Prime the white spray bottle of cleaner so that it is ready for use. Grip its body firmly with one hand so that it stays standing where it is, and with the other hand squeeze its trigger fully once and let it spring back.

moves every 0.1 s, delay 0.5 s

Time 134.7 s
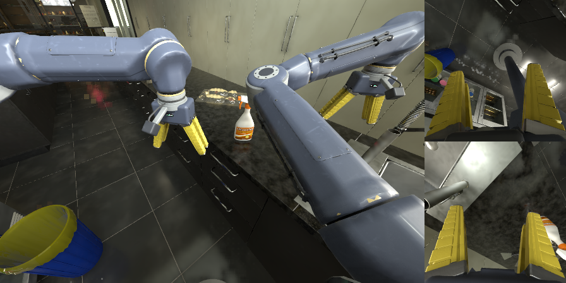C541 R616570362500600500403500522110e535539349 L475577332500600500598500478110e390518317

hold
R497502503501498501500
R493506508503494503500 L501500501
R489510514506490504500 L502500503501500500500
R486513518508488505500 L503501504
R484514521508486506500 L505501505502500499500
R482514523509485507500 L506500506502499499500
R482514523510484508500 L507500508503499499500
R482515523510484508500 L509500510503500499500
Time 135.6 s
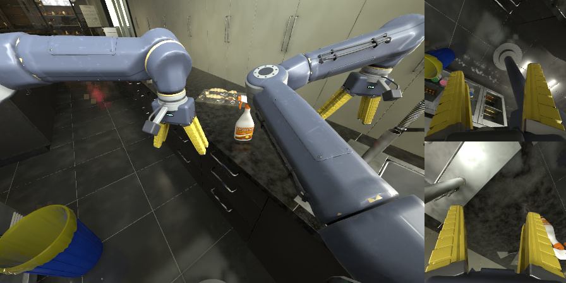C541 R614573365496600504401496514110e534538349 L475577333500600500598500478110e390518317

R483516523509485507500 L511501513504500499500
R483517523509485507500 L514501516505499498500
R482516523510484507500 L516501519507499498500
R482515524510484508500 L518500523508499497500
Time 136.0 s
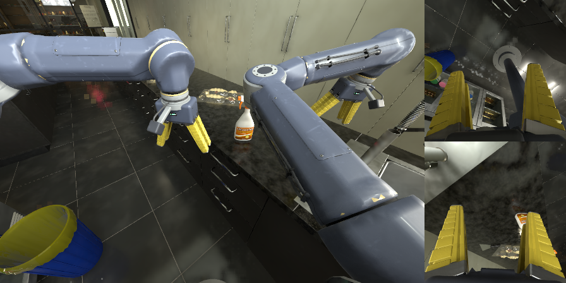C541 R606579375484598515401486491110e533537349 L478577335501600503598500479110e392518318

R482516524510485508500 L521501526508498497500
R482516524510485507500 L524501527509498497500
R482516524510484507500 L527501530510498497500
R482516524510484507500 L529501533511498496500
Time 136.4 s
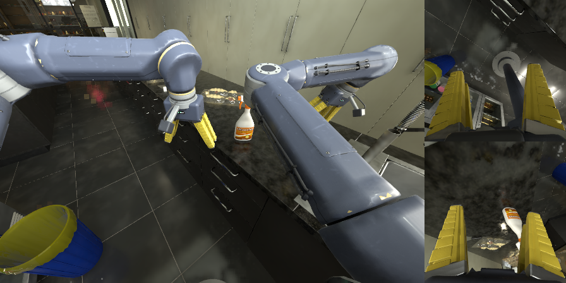C541 R599586385470593522408478467110e534537349 L483577342503599510598499480110e396519320

R482516523510485508500 L531502537512498496500
R482517522509485507500 L533501538513498496500e526510511
R483517521509485507500 L534501539513498496500
R482517521510485507500 L535501540513498496500
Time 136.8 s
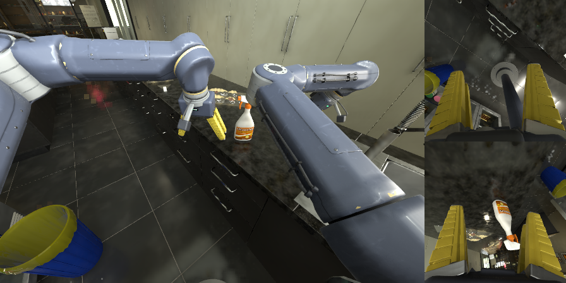C541 R591592395455585526421475443110e537537350 L493578353507597522598498482110e404519323

R482516521510485508500 L535501540514497496500
R482515521510484507500 L536501539514497495500
R483515521510484507500 L535501540514498495500
R482515520510485507500 L533502540514498496500
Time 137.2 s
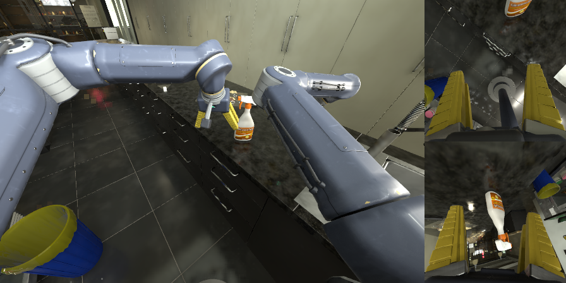C541 R583599404440576524439476424110e543540351 L507578369511592538599495484110e416523328

R481515520509485507500 L532502540514498496500e531519506
R481516520509485507500 L532504540514497495500
R482516518509486507500 L529504539514497495500
R483514515509487507500 L527505535513498496500
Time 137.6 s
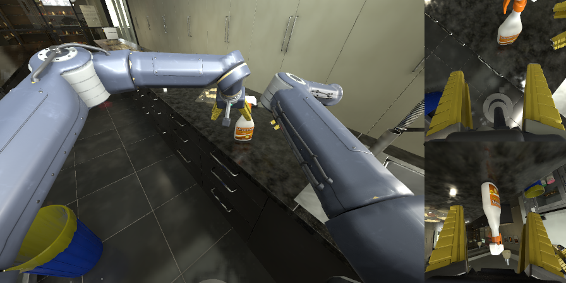C541 R576606413427566518462483409110e552545352 L521579386514583555599492487110e430527331

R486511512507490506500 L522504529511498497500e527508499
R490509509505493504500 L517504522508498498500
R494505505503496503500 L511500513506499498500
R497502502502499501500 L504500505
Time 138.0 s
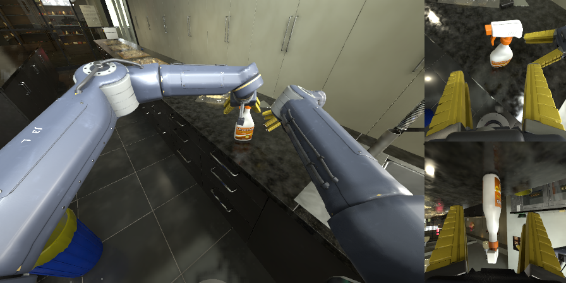C541 R568613421418556508485492401110e563556352 L534580402516570569599488489110e443534333

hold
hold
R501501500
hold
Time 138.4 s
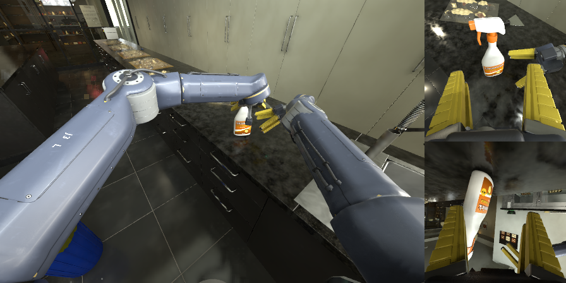C541 R563616425414550502498499400110e574566351 L542582412516561577599486490110e453538333

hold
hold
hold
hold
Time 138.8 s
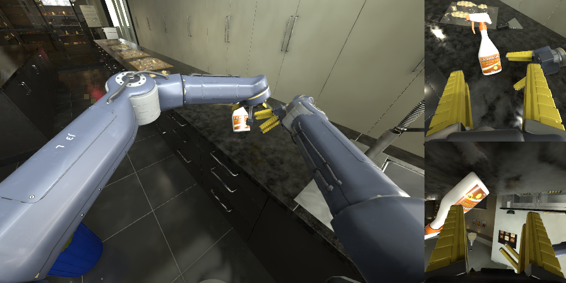C541 R563616425414550503497500400110e573565351 L542582412517560578598486490110e453538333

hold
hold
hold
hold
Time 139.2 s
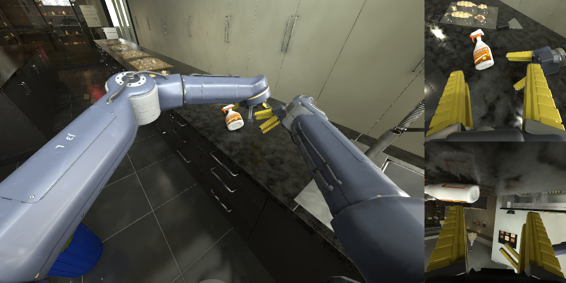C541 R563616425414550503497500400110e573565351 L542582412517560578598486490110e453538333

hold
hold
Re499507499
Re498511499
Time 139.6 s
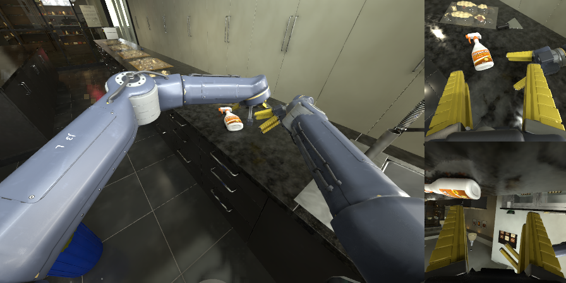C541 R563616425414550503497500400110e573565351 L542582412517560578598486490110e453538333

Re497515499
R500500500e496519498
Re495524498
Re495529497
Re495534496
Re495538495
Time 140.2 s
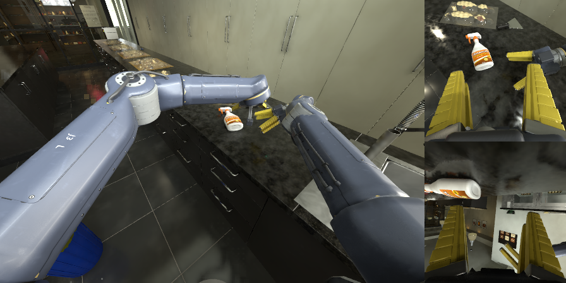C541 R563616425414550503497500400110e573566351 L542582412517560578598486490110e453538333

Re495543494
Re496548493
Re497544493
hold
L500500500
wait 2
L500500500
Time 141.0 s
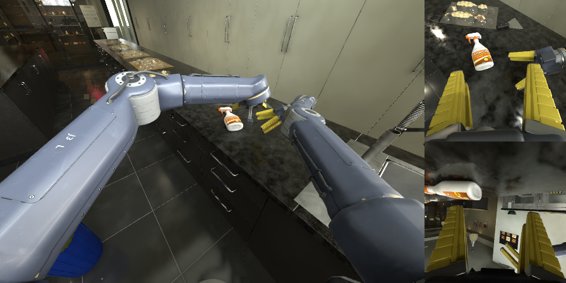C541 R565616426414551504495500400110e572575350 L542582412517560578598486490110e453538333

hold
R500500500502497499500 L493499499500501501500
R499499500505494496500 L485497497500503502500
R498497501507492494500 L475495496499504502500
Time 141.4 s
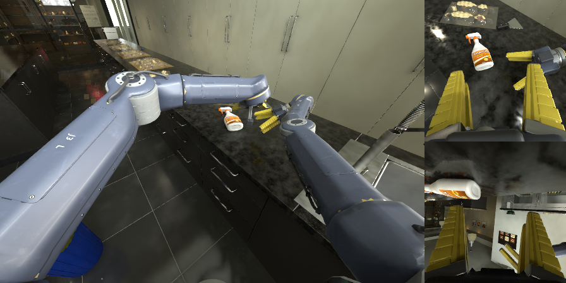C541 R563616426414551503497500400110e571579349 L542582412517560578599486490110e453538333

R497497502509490492500 L470494494499505502500
R497498503510488491500 L465493492499506503500
R495498504511487490500 L463493490499507503500
R493498505511487490500 L461492491499507503500
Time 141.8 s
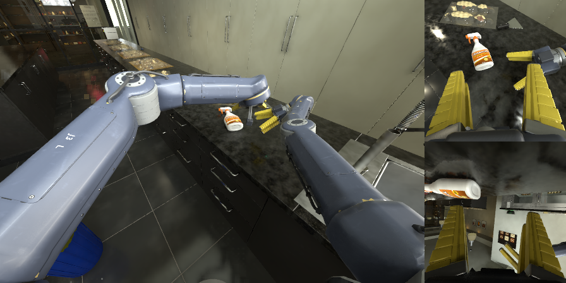C541 R563616425414551501500502400110e573578349 L540581412517560578599487489110e449537333

R492500506511487490500 L461492492498506503500
R492500507512487490500 L461492492498506504500
R491500507512487490500 L461491492499506504500
R488501508511487490500 L461491493499506503500
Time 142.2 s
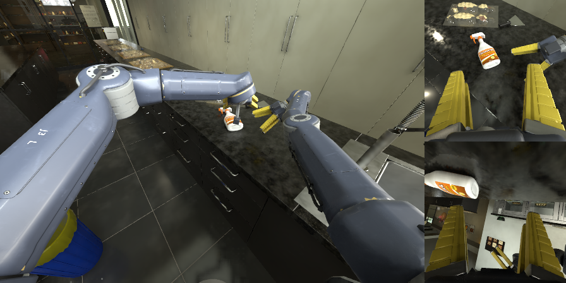C541 R561615426421561496516514402110e574572350 L527579409521562576598490481110e432532332

R487501509511487490500 L461492493498506503500e459497488
R488502510511487490500 L464492492498506503500
R487503510512487490500e484495502 L468493492499506503500
R488503510512487490500 L475494494499505502500
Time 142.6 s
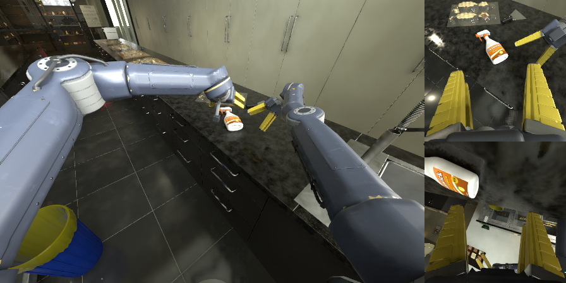C541 R558615429432573493538526411110e572567351 L511575405524564573596495472110e415528329

R487503511511487490500 L481496496499503501500
R487503511511487490500 L489499497
R490503512511487490500
R486505512511487490500 L500500500
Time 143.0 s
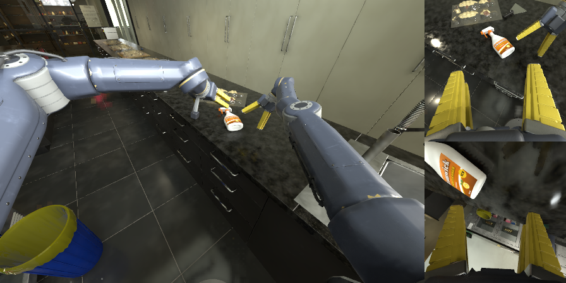C541 R553616432445583493558533425110e569563352 L495572402528566570593498464110e399526324

R487505512512487490500 L500500501
R487505511512487490500
R487505510511487490500
R489505510511487490500
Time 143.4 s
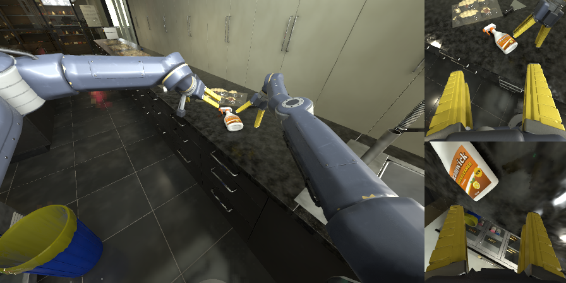C541 R548617437458591498576534444110e560562353 L488570400530567568592500460110e394526321

R489506510512487490500
R490506510512487490500 L499500500
R492505509511487490500
R493506507511487490500
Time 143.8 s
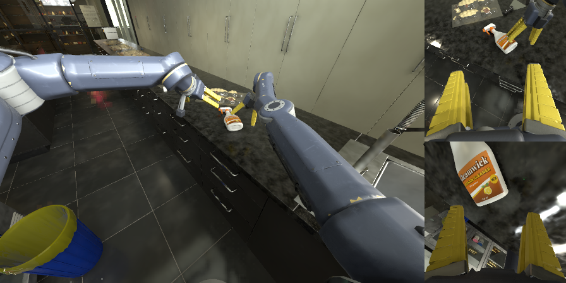C541 R542619441471595507589530466110e547565352 L488570400529567568592500461110e394526321

R493506506512487490500
R495506505511488490500
R497506505510490491500
R499505504508492493500
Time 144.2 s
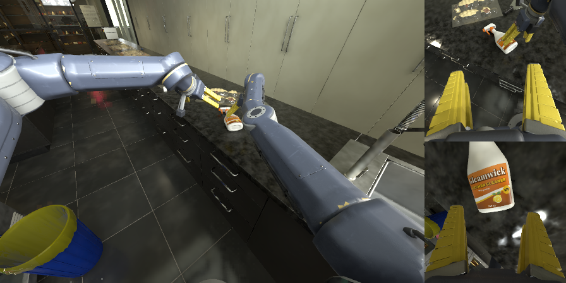C541 R538621446482597518597520488110e534570349 L488570400529567568592500461110e394526321

R499504502506493495500
hold
R500501500501499499500
hold
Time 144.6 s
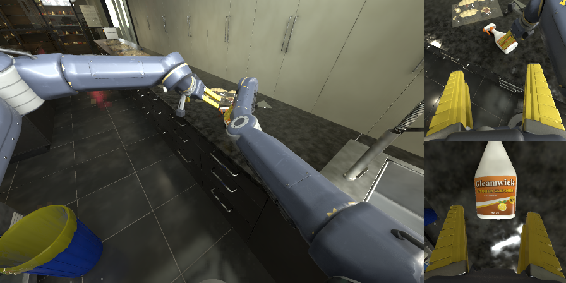C541 R536624448491595531599507509110e523577345 L488570400529567568592500461110e394526321

hold
R500508504
R499516507
R499521508
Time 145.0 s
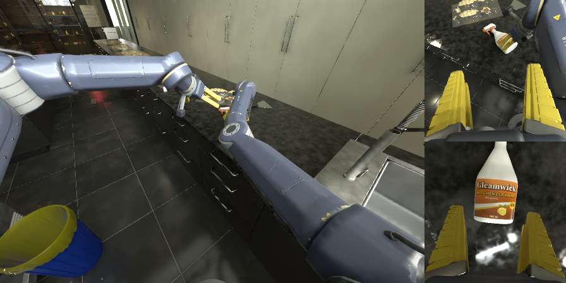C541 R536625449494593537599500517110e519579344 L488570400529567568592500461110e394526321

R498521508
R498518507
R499515506
R500511505
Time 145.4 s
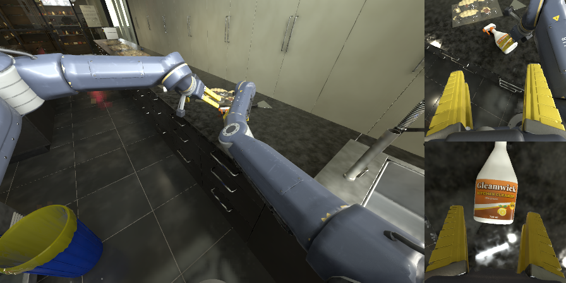C541 R536627450494593537599499517110e522580344 L488570400529567568592500461110e394526321

R500507504
R500503502
hold
hold
